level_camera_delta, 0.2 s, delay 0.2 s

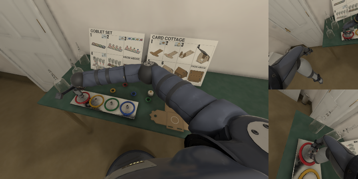R -336 519 364, 0 100 0, -79 0 61, 6, tips 15 36 123, 24 58 125, 6 57 124, -10 43 56, -22 42 51. L -562 244 69, 0 100 0, 34 0 -94, 96, tips 15 12 123, 21 -106 124, 4 -106 125, -13 -107 122, -28 -104 102. Base. Head -20 51. Camera 558, 0 78 62, 100 0 0

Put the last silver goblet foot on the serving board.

R501505501500500500494t500506498i499496499m500497498r500500500l500500500 L501500500
